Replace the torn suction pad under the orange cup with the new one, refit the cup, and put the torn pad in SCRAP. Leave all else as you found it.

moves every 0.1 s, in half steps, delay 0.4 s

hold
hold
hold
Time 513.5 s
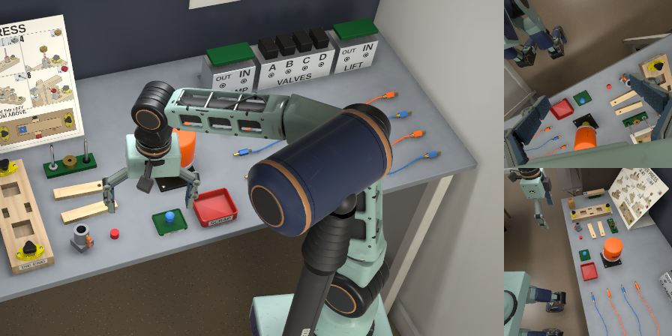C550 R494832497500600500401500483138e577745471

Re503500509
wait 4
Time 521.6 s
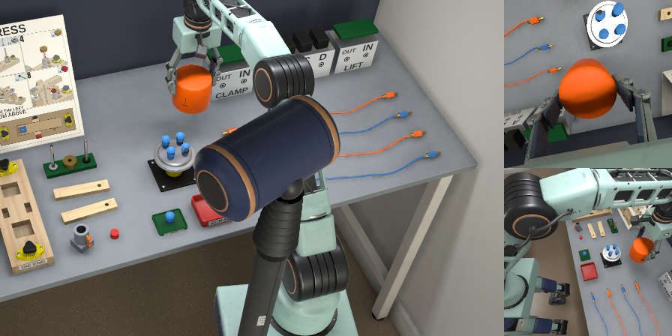C550 R510852606500600499409500459089e550771528

R500556500
R501544499
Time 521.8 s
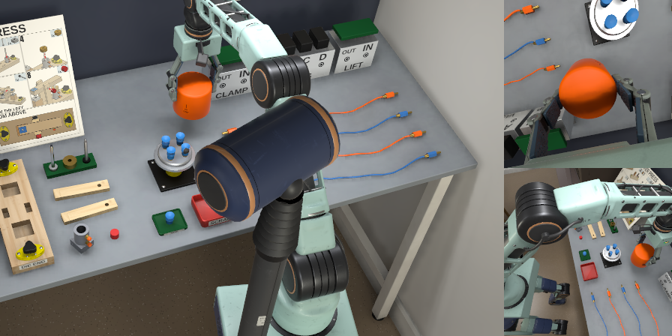C550 R511862608500600499409500459089e550774532

R500530500
R500520500
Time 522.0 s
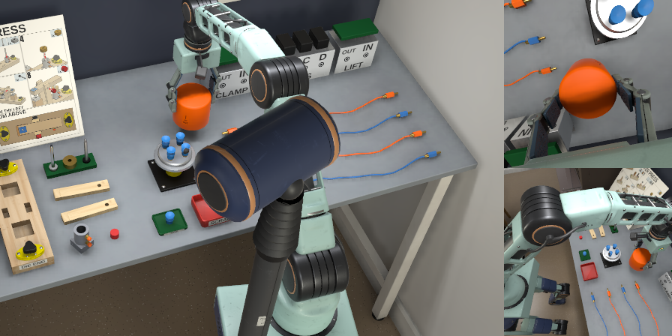C550 R511871608500600500409500459089e549776533

R500510500
hold
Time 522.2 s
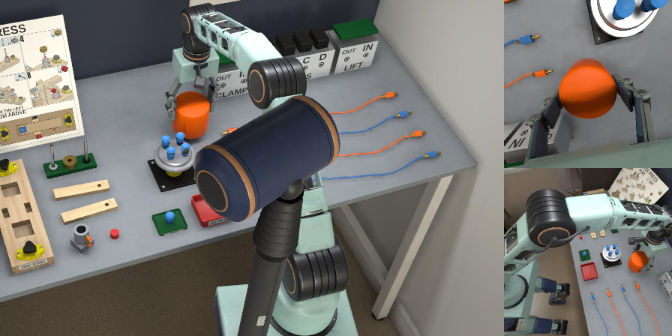C550 R511878609500600500409500459089e549778535

hold
R500500500500500500521
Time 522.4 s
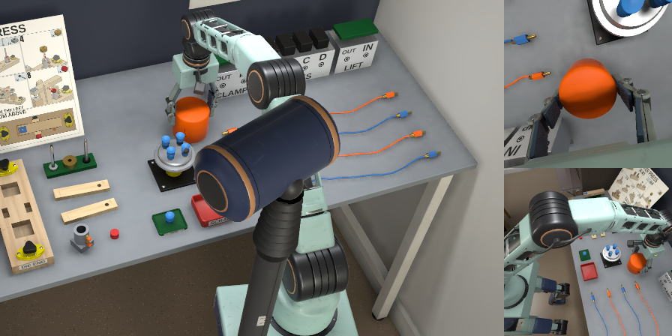C550 R511881608500600500409500459089e548779535

hold
hold
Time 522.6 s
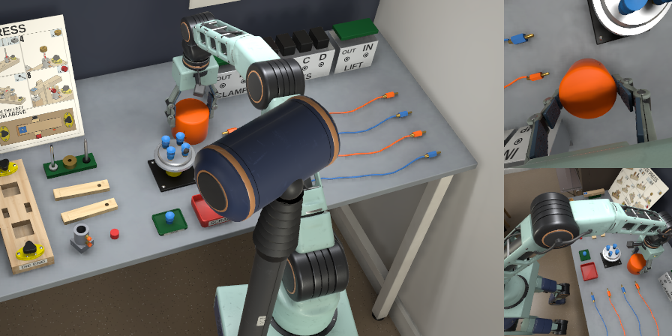C550 R511883609500600500409500459089e548780536

hold
hold
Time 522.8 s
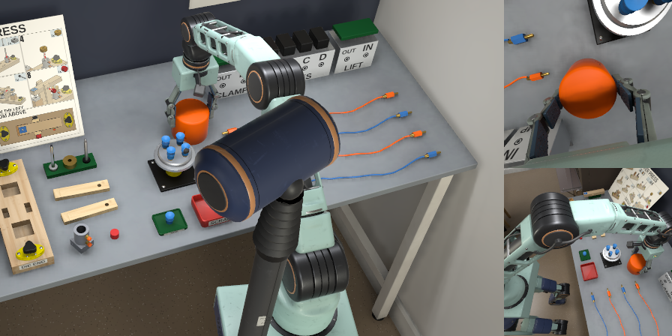C550 R511883609500600500409500459089e548780536

hold
R499492499500494500500
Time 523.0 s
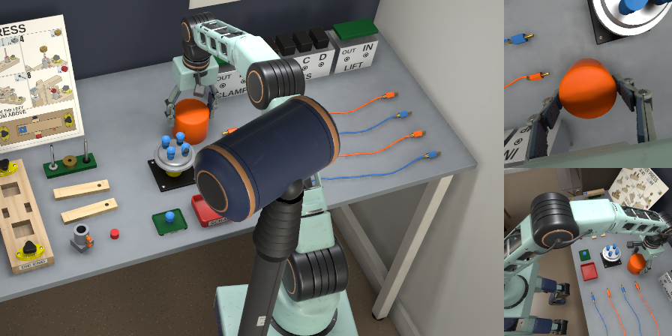C550 R511883609500600500409500459096e548780536

R500474500500482500500
R500452500500472500500
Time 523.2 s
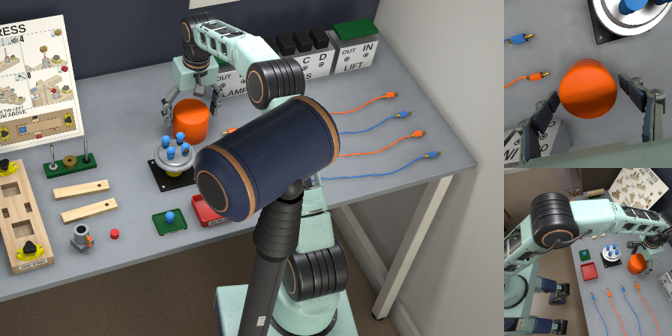C550 R511883609500600500409500459110e548780536

R500430500500470500500
R500416492500470500500
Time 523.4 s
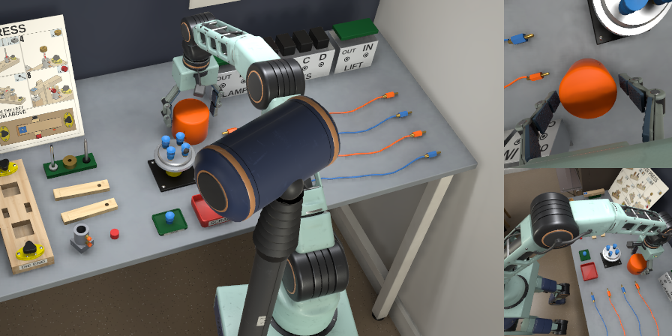C550 R511883609500600500409500459110e548780536

R501414477500470500500
R499430455500472500474
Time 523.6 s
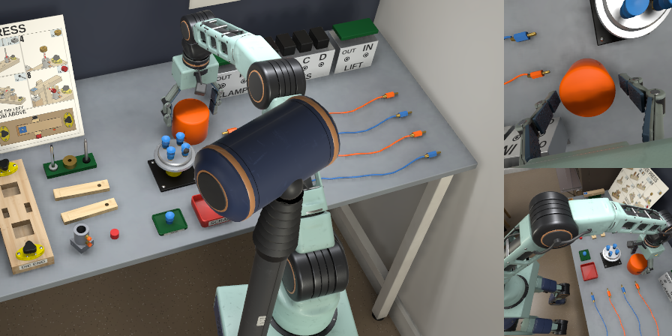C550 R511880608500600500412500453110e549779535

R497458426499472499500
R498484409499470499500
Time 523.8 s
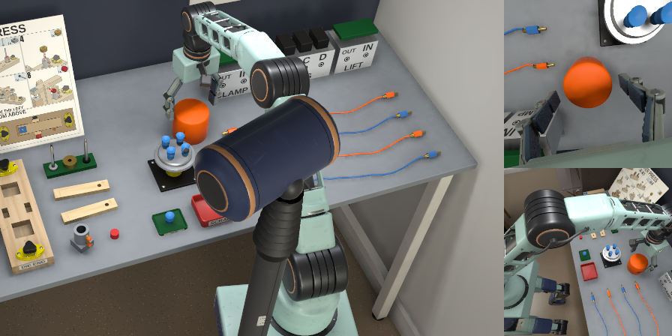C550 R511872608500600500418500443110e550776534

R497498405500470500500
R498502409499470501500
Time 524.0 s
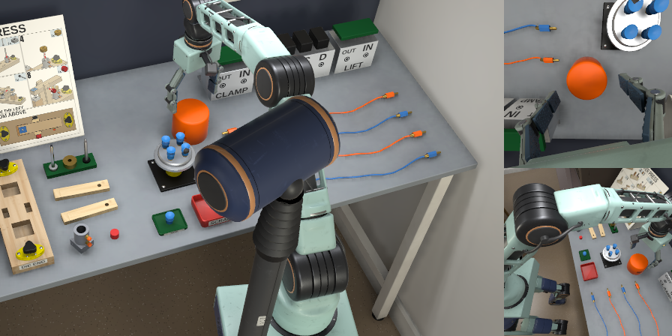C550 R511863606500600501425500434110e552772530

R497504421497470500500
R498504436499470499500
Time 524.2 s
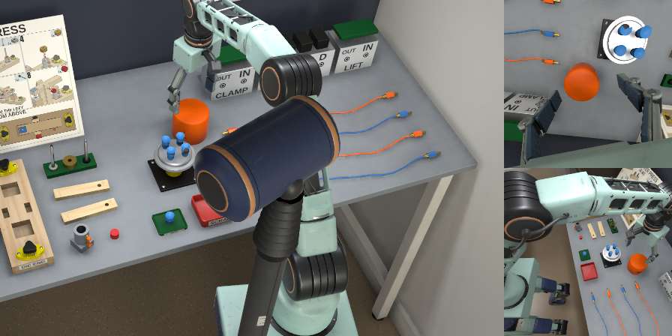C550 R511858598500600501433500426100e554766524

R499502452499472499500
R500500470497478500500
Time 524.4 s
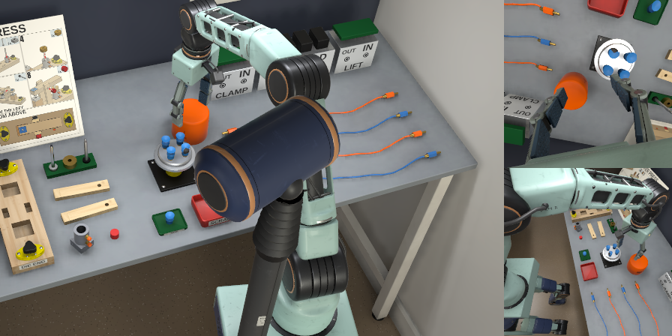C550 R510857588500600501442501418084e556760517

R500500489
hold
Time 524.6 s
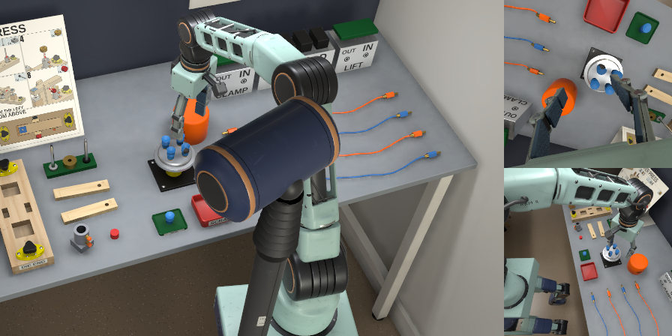C550 R510858579500600501452501412084e558756511

hold
hold
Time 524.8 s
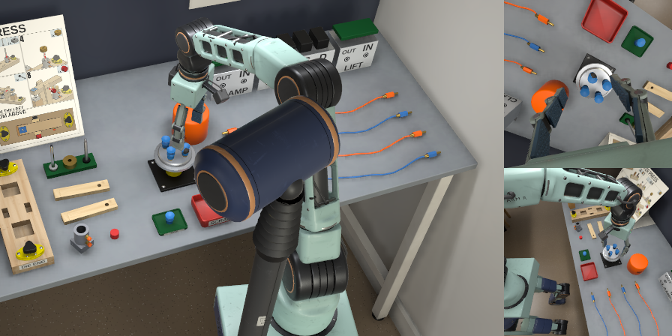C550 R510858573500600501462501407084e559754508

R500518500500502500460
R500534500500504500460
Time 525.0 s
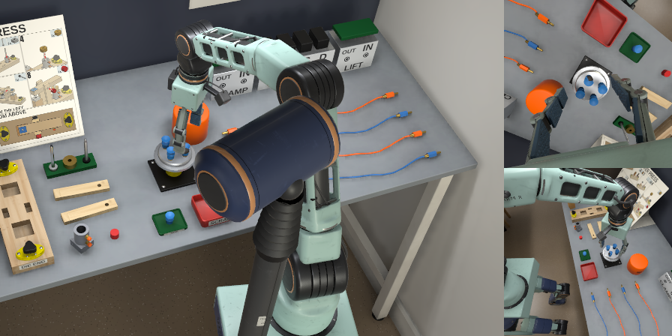C550 R510858572500600500466500406084e560753507

R500542500500504500460
R499542501500504500460
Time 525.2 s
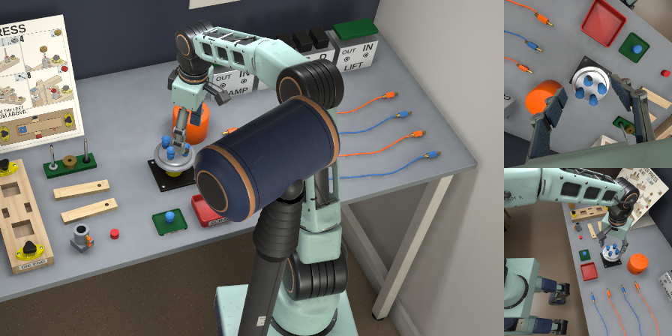C550 R510858571500600500466500406084e560753507

R500534500500502500471
R501524501
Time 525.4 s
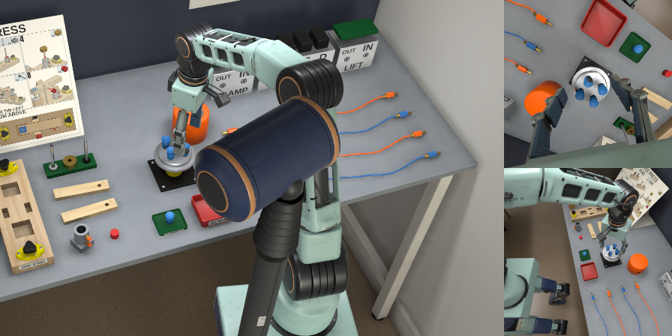C550 R510861571500600500465500406080e559754508

hold
hold
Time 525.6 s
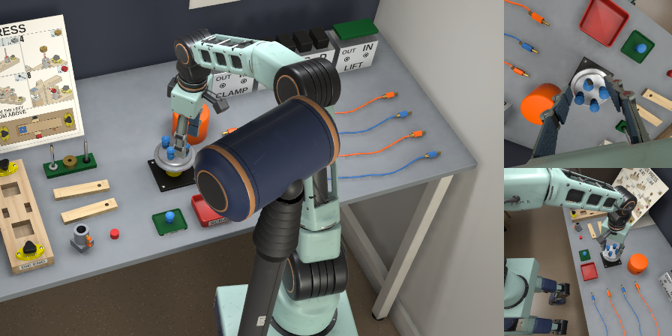C550 R510865571500600500464500407056e559755509

R500500500
R500500500500500500466
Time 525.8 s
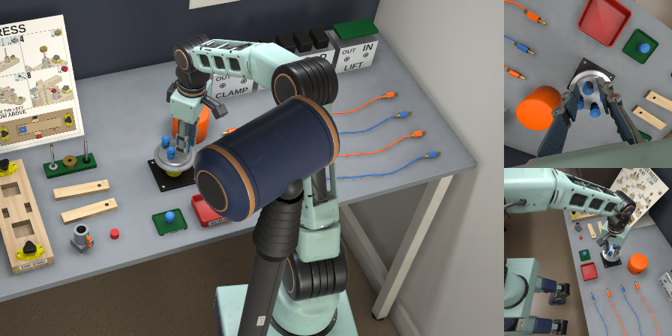C550 R510869572500600500463500407034e558756511

hold
hold
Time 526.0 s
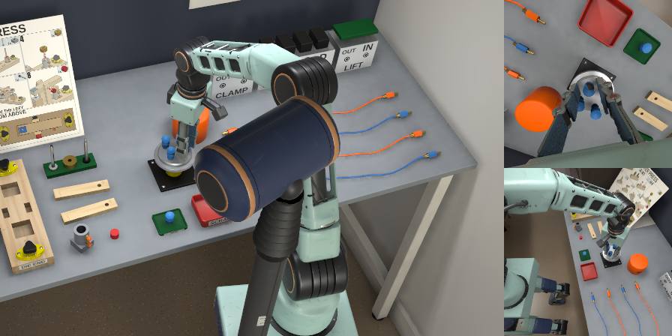C550 R510869572500600500463500407034e558756512

R501500501
hold
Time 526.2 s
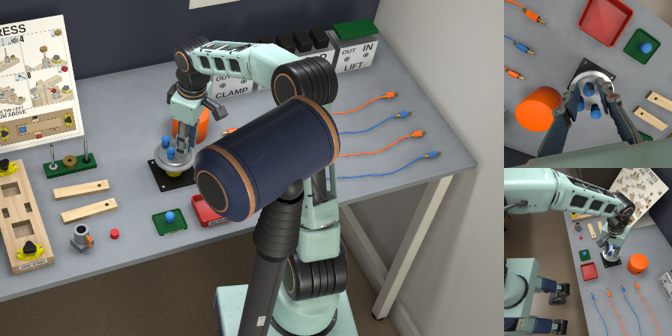C550 R510869572500600500463500407032e558756512

hold
hold
